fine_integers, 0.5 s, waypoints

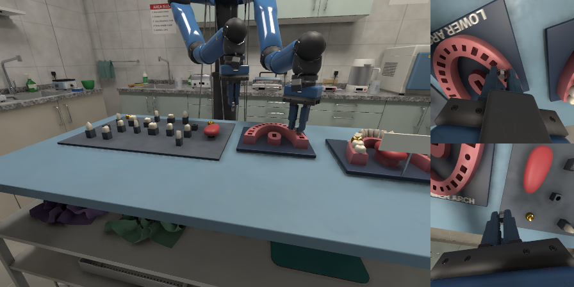R 525 146 1016, 0 0 -100, 37 -93 0, 11. L 607 362 962, 0 0 -100, 52 85 0, 21. Base. Camera 1248 248 1151, -90 -21 -38, -23 97 0
52466,14635,101568,-30803,-5949,-13,1127,60726,36185,96243,-8512,-30225,-43,2128,0,0,0

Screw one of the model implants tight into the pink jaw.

52487,14699,101529,-30803,-5948,-10,0,60700,36162,96245,-8538,-30219,-44,28,-29,-15,4
